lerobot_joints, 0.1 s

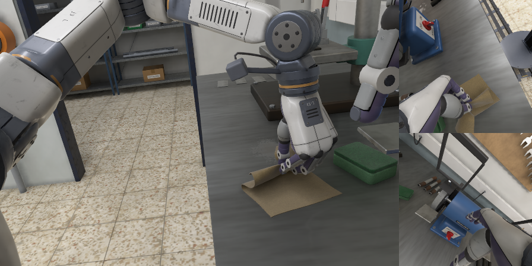R joints 118 16 -79 92 -99 99 -105, 521 16 274, 0 0 -100, 100 0 0, 96, tips 15 -12 123, 21 106 124, 4 106 125, -13 107 122, -28 104 102. L joints -46 130 40 101 120 -65 -37, 493 308 51, -15 44 -89, -29 83 46, 0, tips 14 -37 126, 21 -50 125, 3 -48 126, -13 -47 122, -28 -49 109. Torso joints 593. Camera 356 -173 355, -1 91 -42, 99 -4 -11
{"right_j1.pos": 117.6, "right_j2.pos": 15.9, "right_j3.pos": -78.9, "right_j4.pos": 92.3, "right_j5.pos": -98.7, "right_j6.pos": 98.9, "right_j7.pos": -105.1, "right_grip.pos": 100, "right_thumb_x.pos": 14.9, "right_thumb_y.pos": -12.0, "right_thumb_z.pos": 123.1, "right_index_x.pos": 21.1, "right_index_y.pos": 105.6, "right_index_z.pos": 124.2, "right_middle_x.pos": 3.9, "right_middle_y.pos": 106.3, "right_middle_z.pos": 125.3, "right_ring_x.pos": -12.6, "right_ring_y.pos": 106.7, "right_ring_z.pos": 121.6, "right_little_x.pos": -28.1, "right_little_y.pos": 104.3, "right_little_z.pos": 102.2, "left_j1.pos": -46.1, "left_j2.pos": 129.7, "left_j3.pos": 39.7, "left_j4.pos": 101.4, "left_j5.pos": 120.1, "left_j6.pos": -65.2, "left_j7.pos": -37.4, "left_grip.pos": 0, "left_thumb_x.pos": 14.3, "left_thumb_y.pos": -36.9, "left_thumb_z.pos": 125.7, "left_index_x.pos": 21.1, "left_index_y.pos": -49.6, "left_index_z.pos": 125.4, "left_middle_x.pos": 3.4, "left_middle_y.pos": -47.5, "left_middle_z.pos": 126.0, "left_ring_x.pos": -12.5, "left_ring_y.pos": -46.7, "left_ring_z.pos": 122.0, "left_little_x.pos": -27.9, "left_little_y.pos": -49.1, "left_little_z.pos": 108.7, "t1.pos": 592.6}

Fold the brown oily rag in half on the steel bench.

{"right_j1.pos": 117.6, "right_j2.pos": 15.9, "right_j3.pos": -78.8, "right_j4.pos": 92.3, "right_j5.pos": -98.7, "right_j6.pos": 98.9, "right_j7.pos": -105.1, "right_grip.pos": 100, "right_thumb_x.pos": 14.9, "right_thumb_y.pos": -12.0, "right_thumb_z.pos": 123.1, "right_index_x.pos": 21.1, "right_index_y.pos": 105.6, "right_index_z.pos": 124.2, "right_middle_x.pos": 3.9, "right_middle_y.pos": 106.3, "right_middle_z.pos": 125.3, "right_ring_x.pos": -12.6, "right_ring_y.pos": 106.7, "right_ring_z.pos": 121.6, "right_little_x.pos": -28.1, "right_little_y.pos": 104.3, "right_little_z.pos": 102.2, "left_j1.pos": -48.7, "left_j2.pos": 135.9, "left_j3.pos": 39.4, "left_j4.pos": 100.3, "left_j5.pos": 118.9, "left_j6.pos": -64.6, "left_j7.pos": -33.0, "left_grip.pos": 0, "left_thumb_x.pos": 15.6, "left_thumb_y.pos": -50.2, "left_thumb_z.pos": 121.8, "left_index_x.pos": 20.3, "left_index_y.pos": -43.1, "left_index_z.pos": 122.7, "left_middle_x.pos": 4.0, "left_middle_y.pos": -44.2, "left_middle_z.pos": 124.2, "left_ring_x.pos": -12.5, "left_ring_y.pos": -46.7, "left_ring_z.pos": 122.0, "left_little_x.pos": -27.8, "left_little_y.pos": -49.5, "left_little_z.pos": 108.7, "t1.pos": 592.6}
